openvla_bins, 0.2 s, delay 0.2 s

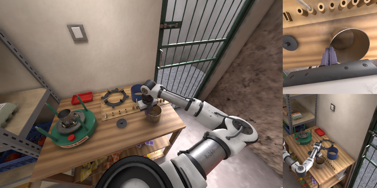R 38 129 639, 1 73 68, 92 -28 29, 2. Base. Camera 614, 0 -73 -68

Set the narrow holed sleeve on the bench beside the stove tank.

128 125 126 128 128 128 30 128 128 128
